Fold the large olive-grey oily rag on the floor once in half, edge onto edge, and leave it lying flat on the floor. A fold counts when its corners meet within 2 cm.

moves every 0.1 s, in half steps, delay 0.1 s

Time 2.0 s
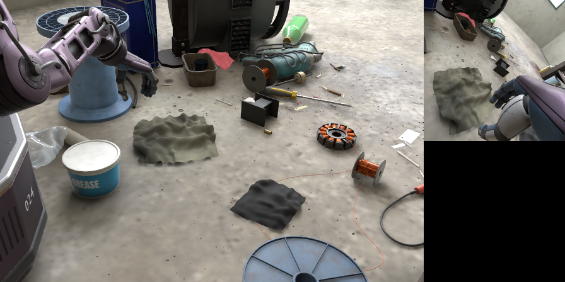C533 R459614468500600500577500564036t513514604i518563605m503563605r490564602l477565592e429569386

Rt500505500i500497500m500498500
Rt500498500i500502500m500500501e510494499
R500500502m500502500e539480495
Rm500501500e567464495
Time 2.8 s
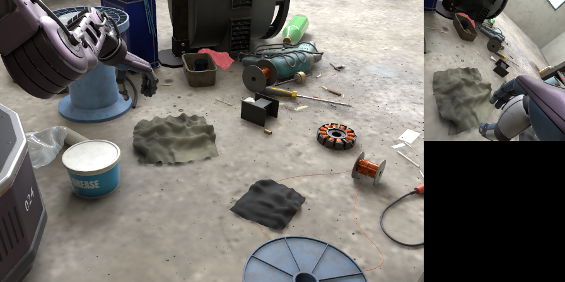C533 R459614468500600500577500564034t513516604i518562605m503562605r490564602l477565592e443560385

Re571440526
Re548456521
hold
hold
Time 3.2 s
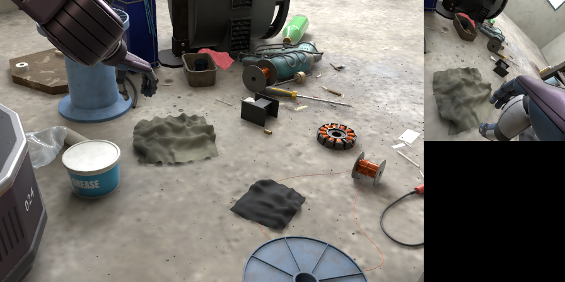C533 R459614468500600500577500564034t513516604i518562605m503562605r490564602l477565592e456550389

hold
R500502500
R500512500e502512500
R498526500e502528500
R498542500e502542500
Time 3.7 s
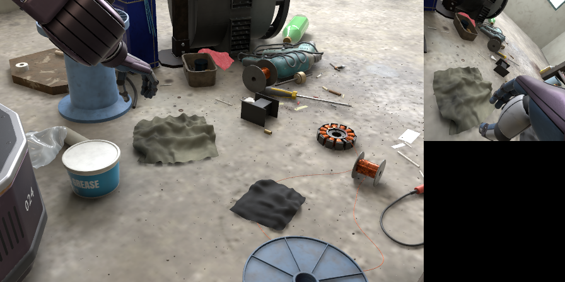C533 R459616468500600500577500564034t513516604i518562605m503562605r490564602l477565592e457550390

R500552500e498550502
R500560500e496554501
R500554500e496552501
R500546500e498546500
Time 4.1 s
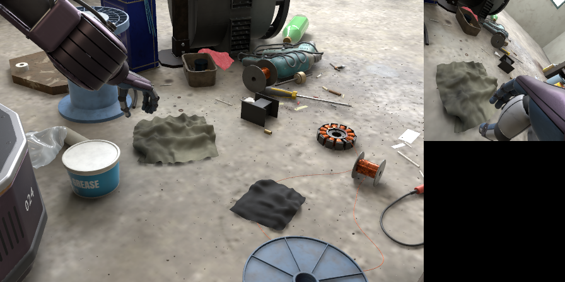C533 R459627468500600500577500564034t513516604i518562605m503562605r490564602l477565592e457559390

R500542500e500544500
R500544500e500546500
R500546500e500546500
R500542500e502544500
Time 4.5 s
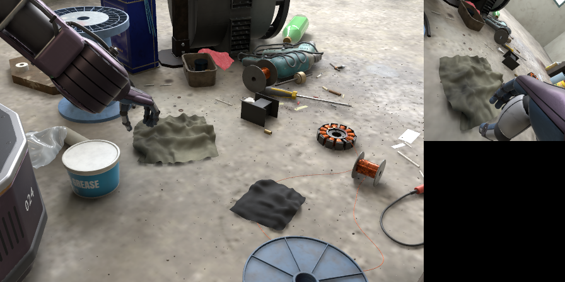C533 R459636468500600500577500564034t513516604i518562605m503562605r490564602l477565592e456569390

R500544500e500546500
R500544500e500546500
R500538500e502542500
R500524500e506530501
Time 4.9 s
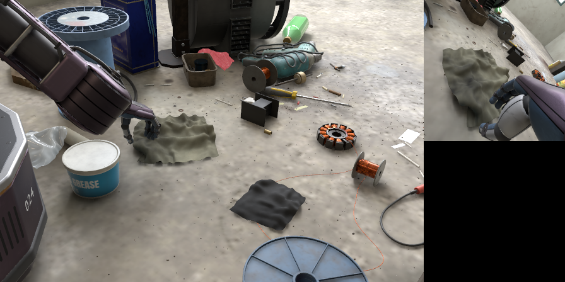C533 R459645468500600500577500564034t513516604i518562605m503562605r490564602l477565592e456578390

hold
hold
hold
hold
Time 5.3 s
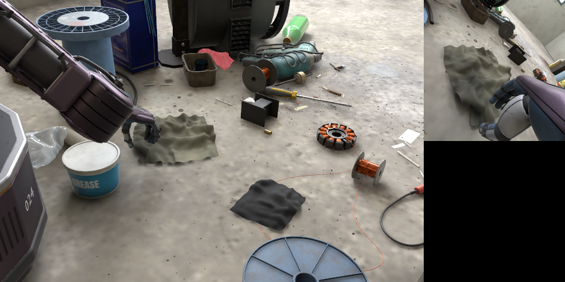C533 R459646468500600500577500564034t513516604i518562605m503562605r490564602l477565592e457581390

hold
R496514499
R494530499
R494542499
R496542499
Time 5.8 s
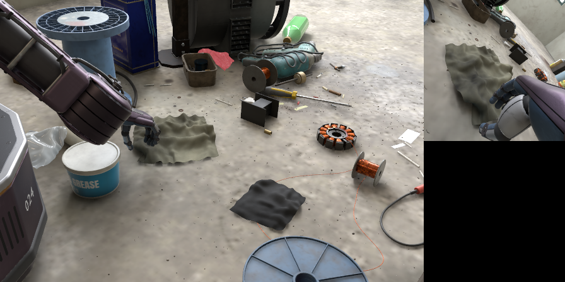C533 R458649468500600500577500564034t513516604i518562605m503562605r490564602l477565592e456583390

R496538499
R498534500
R498526500
R500520500
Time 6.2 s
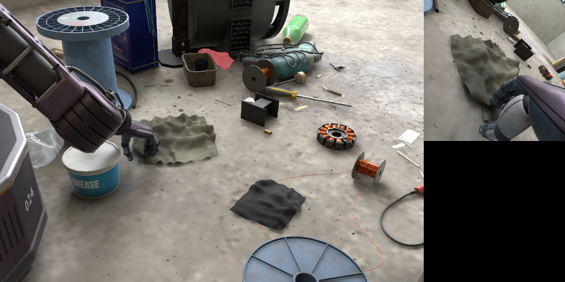C533 R457657468500600500577500564034t513516604i518562605m503562605r490564602l477565592e452587391

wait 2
Rm500501500
hold
Ri500501501
Rt500502500i500500501m500500501r500494500l500494500
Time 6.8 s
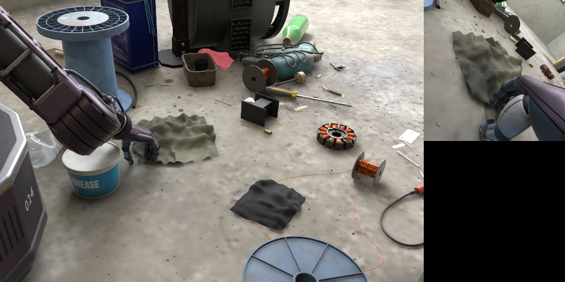C533 R458659468500600500577500564033t513516604i518562605m503562605r490564602l477565592e451588391

R500504500t501510499i500496500m500498500
R502504500t500504500m500495500r500496500l500496500
Rm500499500r500496500l500496500
R502504500t500505499i500494499m500497499r500496500l500496500
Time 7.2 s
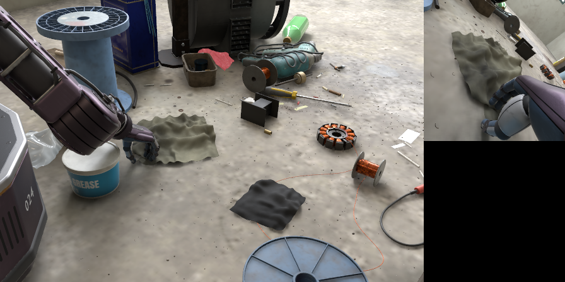C533 R458659468500600501577499564025t513522604i517560605m503560605r490558602l477560592e451588391

Rt499500500i500499500m500499500l500497500
Rt500506499i500497500m500498500
R500504498t501512497i500493499m500496500r500499500l500499500
R502504500t502519494i500489497m500494498r500499500
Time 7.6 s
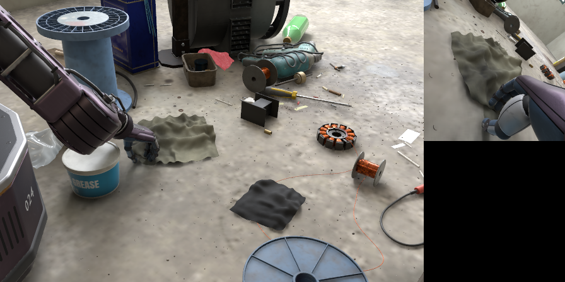C533 R458659469500600501577499564021t513525603i517558605m503558605r490554602l477556592e451588392

Rt502516494i500489497m500494498r500498500l500498500
R500502500t501511496i500491497m500495498r500497500l500497500
R500500500m500496500r500497500l500497500
R502500502t500503500i499495499r500497500l500497500
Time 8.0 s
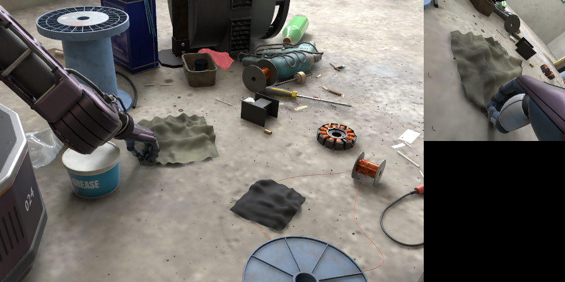C533 R459660469500600500577500564000t514542598i518548603m503551603r490552602l477554592e451588392

Rt500503499i499495499m500497500r500497500l500497500
R502500502t501504499i500494499m500497500r500497500l500497500
R502500500t501505498i500493498r500497500l500497500
Rt502506498m500498500
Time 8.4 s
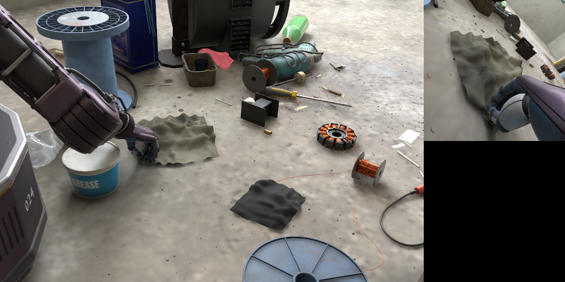C533 R459660469500600500577500564000t513542599i518547603m503548603r490548602l476550592e451588392

Rt502507498i499493498m500497500r500498500l501498500
Ri499492498r500498500l501498500
Rt502507497m500497499r500498500
Rt502508496i500491497m500497499r500497500l500498500
R501502496t502509496i500491497m500497499l500498500
R504494484500490500500
R508484471500478500500i499490496l500498500
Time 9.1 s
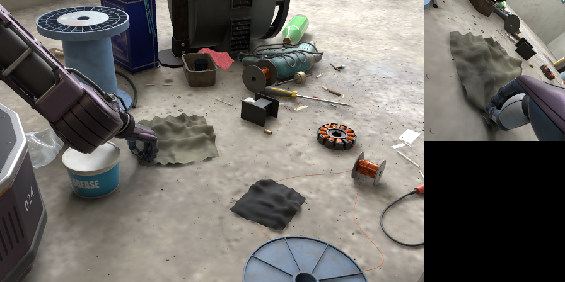C533 R459659469500600500577500564000t513542600i518546604m503545604r490544602l477546592e451588392

R512482453500472500500t500493505i500497501m500498502r500495500l500495500e546446462
R512486439500470500500l500495500
R513494431500470500500t500495504i500495500m500496501
R514496429500472500500t500501501i499492498m500494499
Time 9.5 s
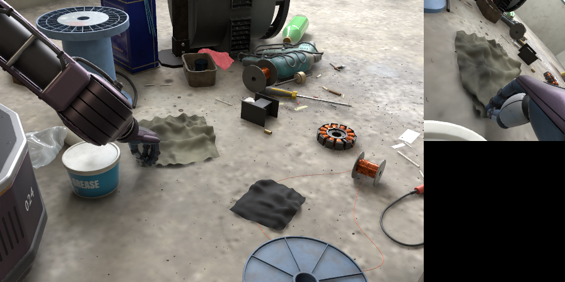C533 R461657461500600500565500576000t512538603i518546606m503544606r490540603l477542592e458579385

R510498439500478500500t500504500m500494499
R505500464t501503499i499497499m500499499r500503500l500503500
Rt501501499m501501499
Rr500503500l500503500
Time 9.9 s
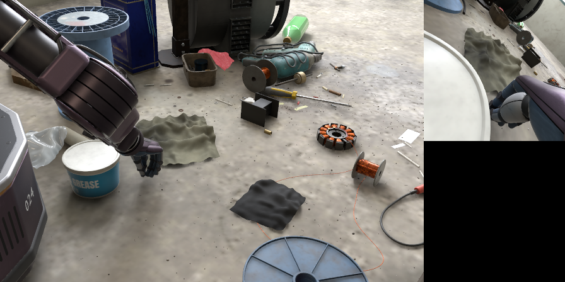C533 R463656449500600500553500585000t512536605i518543606m503541606r490539602l477541592e461571376

Rt501502499
Rt501504499m500499500
Rt501505499i500498499
hold
Rt501503499
Ri500499500
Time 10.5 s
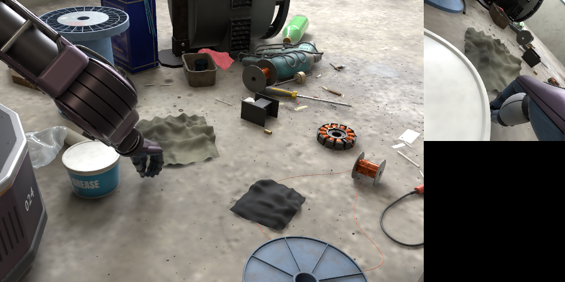C533 R463656449500600500553500585000t512535605i518542605m503542606r490542602l477544592e461571376

Rt501502499
Rt501503499
hold
Rt501504499
hold
hold
hold
hold
hold
hold
hold
hold
hold
hold
Rt500503499
hold
hold
hold
hold
hold
Rt501503499
hold
hold
hold
Rt501504499
hold
hold
Rt501503499
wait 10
R497482510500504500500
R495464524500510500500t500502499i500499499m500500499r500501500l500501500
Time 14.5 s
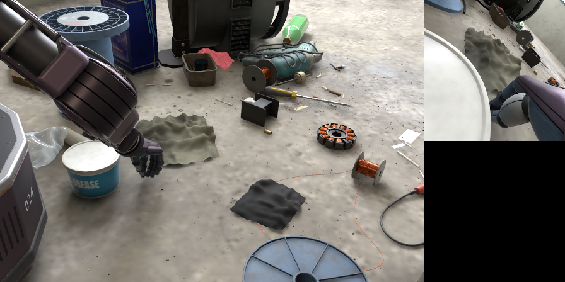C533 R463656449500600500553500585000t512536605i518543606m503542606r490542602l477544592e461571376

R490456543500518500500t500491500i500509500m500510500r500507500l499508500
R488464561500524500500t500495500i500506500m500505500r500506500l500505500
R484488571498526500500t501485500i500517500m500512500r500515500l500513500
R485516569498524500500t501482500i500518499m500518500r500518500l500517500
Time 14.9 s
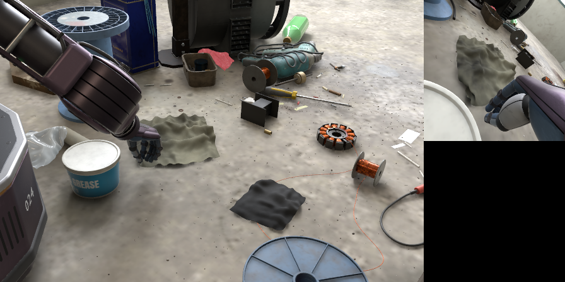C533 R461649457500600501562500578004t512531604i518547606m503548605r490547602l476549592e462572381

R487538551498520500500
R492548527500516498500r500510500l500511500e465548532
R497544510i500503500e474532517
R498532502
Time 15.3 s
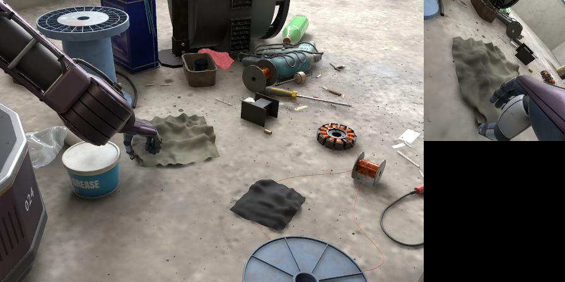C533 R459655467500600500573500568038t513514605i518565605m503565605r490564602l476565592e456583390

R498518500500500500500
hold
R500502500
Rt500502500r500495500l501496500
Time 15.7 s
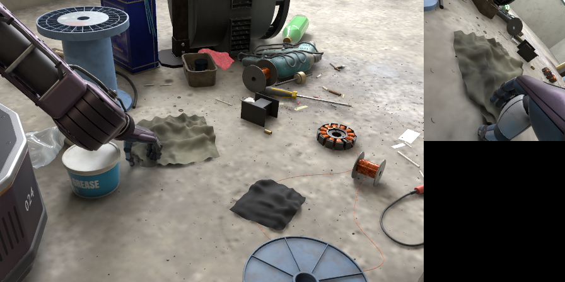C533 R459659467501600500574500567040t513513604i518565605m503565605r490566602l476568592e453586391

R500502500t500508499i500497500m500499500r500494500l501494500
R502502500t500505500i500496500m500496500r500496500l500497500
Rt500504500i500498500m500499500r500497500l500497500
R502502500t501510498i500493499m500497499r500498500l500497500
R502502500t501519495i500489498m500494499r500497500
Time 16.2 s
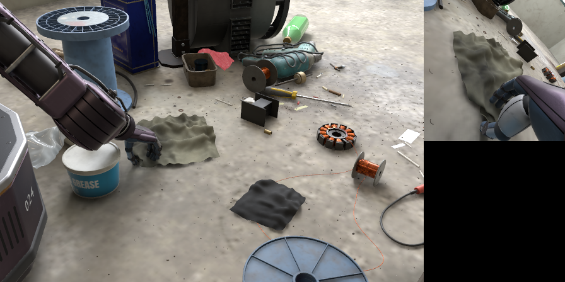C533 R459660468501600500574499567032t513518604i518563605m503563605r490561602l477563592e453586391

Rt501520494i499488498m500493499l500497500
Rt501514495i499490498m500494499r500497500l500497500
R500500500t501507498i500493499m500495500r500496500l500495500
Rt500504499i500494499m500495500r500495500l500495500
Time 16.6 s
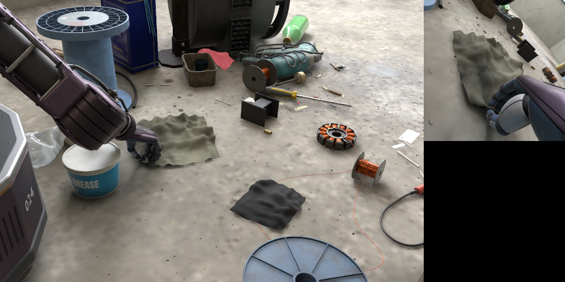C533 R459660468500600500574500567005t514538599i517553603m503557604r490558602l477559592e453586392

R502500502r500495500
Rt500506498i500494498m500495499r500496500l500496499
R502500502t501507498i500493498r500497500
Rt500506498r500498500
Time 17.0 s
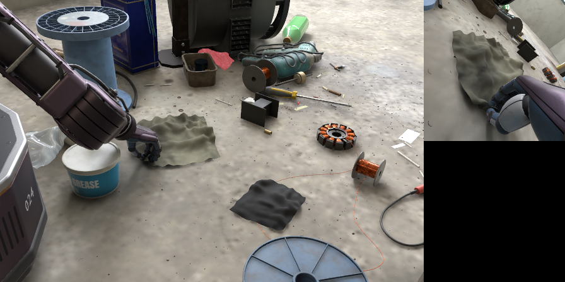C533 R460660468500600500574500567001t514538599i517551604m503553604r490552602l477554592e454586392

Rt500507497i500492498m501496499r500498500l500498500
R502500500t500508497r500498500
Rm500496499
R502500502t500509497i499491497m500495499r500498500l500498500
Rt500509496
R502502502t500510496i499490497
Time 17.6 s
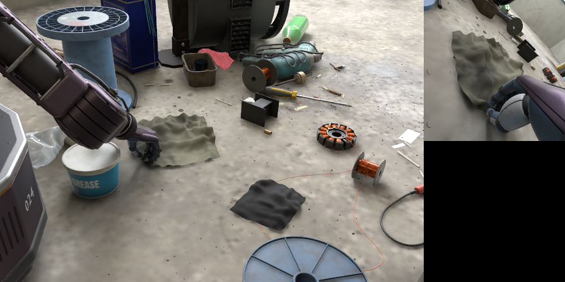C533 R460660468500600500574500567000t515539600i518551604m503552605r490549602l477550591e454586392

Rm500495498r500499500l500499500
R502502500
Rt501511495i500489496r500499500l500499500
Rr500499500
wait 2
R503494490500494500500
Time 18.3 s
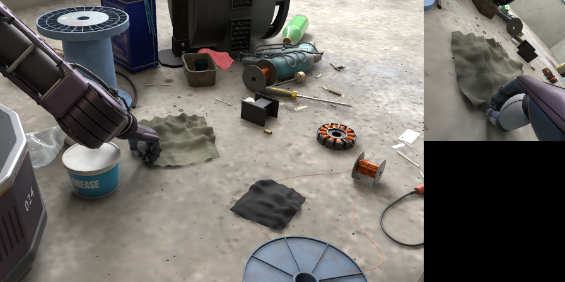C533 R460660469500600500574500567000t514538601i518550605m503551605r490547602l476548591e454586392

R505486480500488500500
R507484467500484500500m501495498
R508486455500484500500
R509492445500484500500
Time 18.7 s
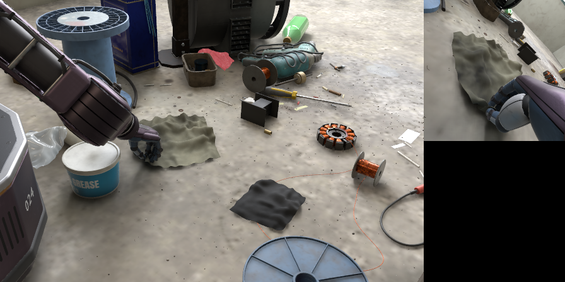C533 R461658465500600500569500572000t515538601i518551605m503551605r490546602l476548591e457582389

R510494439500484500500m500495498
R509498437500484500500
R507498436500484500500r500499500l500499500e514460457
R507500436500484500500
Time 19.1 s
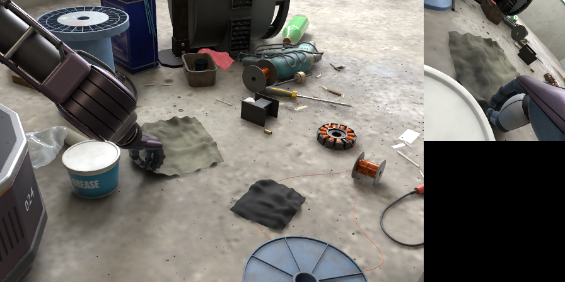C533 R463656454500600500561500579000t515538601i518551605m504550605r490547603l476548591e460574380

R507500434500484500500m500495498
R505500436500486500500
R504500442498490500500
R501502450t500512495
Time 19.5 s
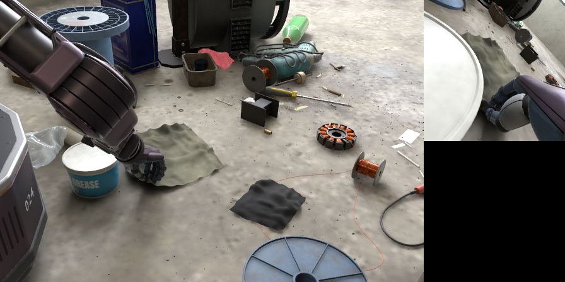C533 R464656441500600500552500586000t515538601i518551605m503550605r490546603l476547591e461567371

R499502460500498500500
R499500476i499488496
hold
Rm500494498
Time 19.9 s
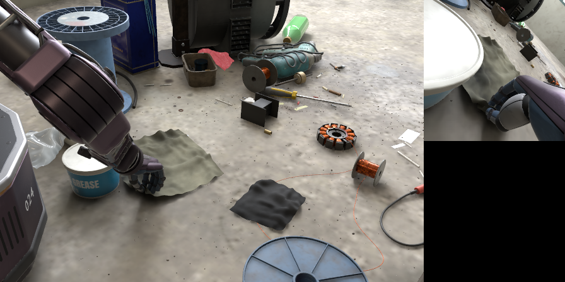C533 R464656432500600500550500587000t515539601i518551605m503550605r490546603l476547591e459565364

Rr500499499
Ri500487495l501499500
Rt500513494r500499500
Rr500499500
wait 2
R508480503500514500500i499486495
R513458508500526500500m501494497
R524438513500534500500e518468502
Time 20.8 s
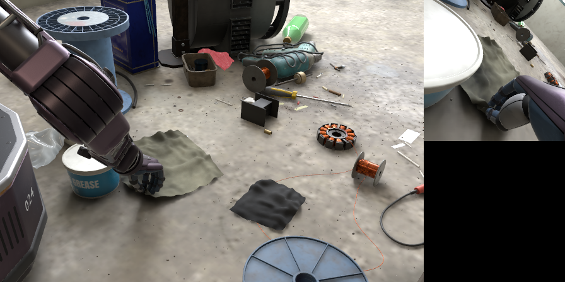C533 R465655433500600500552500585000t515539601i518551606m503550605r489545602l477546591e459565364

R532432516500534500500e516470502
R543432524500536500500e508484501
R557438530498536498500e498506502
R570456536498534498500t501513494e494526513
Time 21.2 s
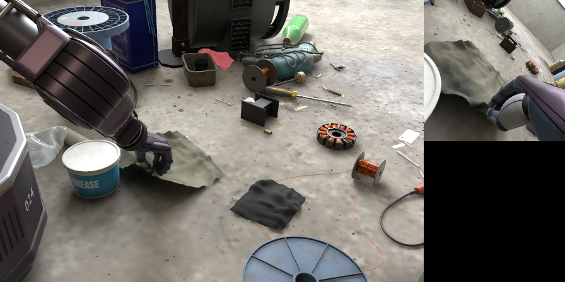C533 R471643436500600500571500571000t514539601i517551606m504549605r489545602l477546591e461560364

R576478538500534500500e491544525
R577506541500534500500r500499500e490558541
R575528540500536500500
R570548536500536498500
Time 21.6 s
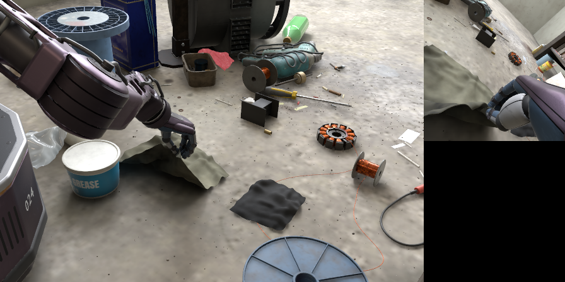C533 R485638443499600500586501552000t514539602i517551606m504550605r489545602l477546591e460567368

R560558532500534498500
R549564527498534498500
R541564522498534498500
R528554514500536498500
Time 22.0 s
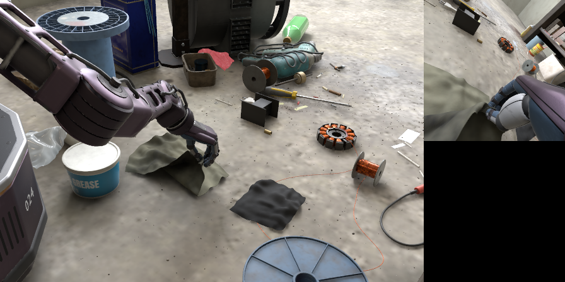C533 R498648450499600500595501530000t514538602i517551606m504550605r489544602l477546591e458578382

R519540509500532498500
R507522505500522498500
R504508503
hold
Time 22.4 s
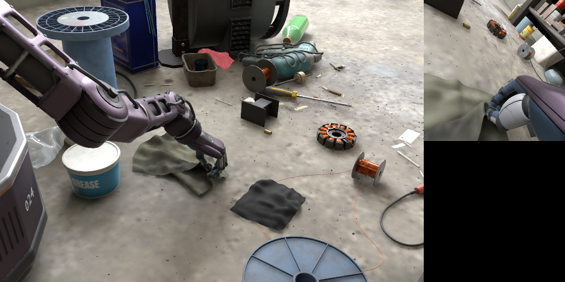C533 R502657452499600500600501509000t514538602i517551606m504550605r489544602l477546591e454585392

R500500500
hold
R504496499
R510488497
R519490494
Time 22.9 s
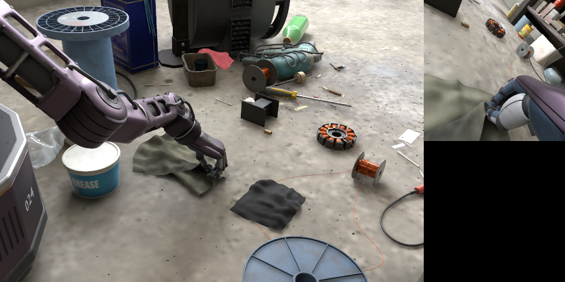C533 R503657452500600500600500508000t514538602i517551606m504550605r489544602l477546591e454586393

R521502493
R519508492
hold
hold
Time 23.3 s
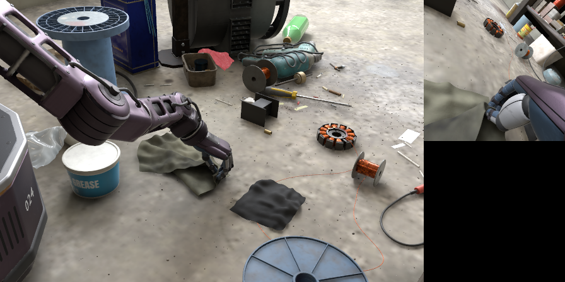C533 R506657451500600500600500508000t514538602i517551606m504550605r489544602l477546591e455585393

hold
R500500500
hold
R500502500t500507497i500490497m500496498r500502500l499502501
R502504500t499496501i500497499m500501499r500507500l499506501
R516506502t499488503i501502500m500504500l500507500
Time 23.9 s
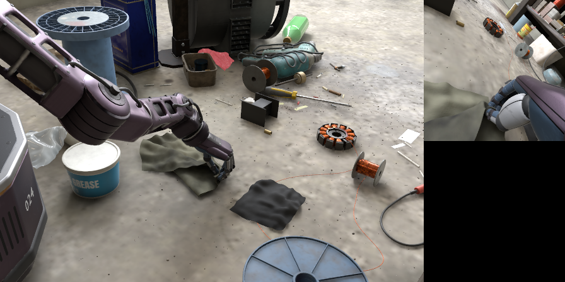C533 R507657451500600500600500508000t514538602i517551606m504550605r489545602l477546592e455585393

R530504502t499486503i501503500r500508500
R540502503t499488502i501504500l500505500
R540502503t500495500i500502500r500503500l500503500
R534502503t500499500
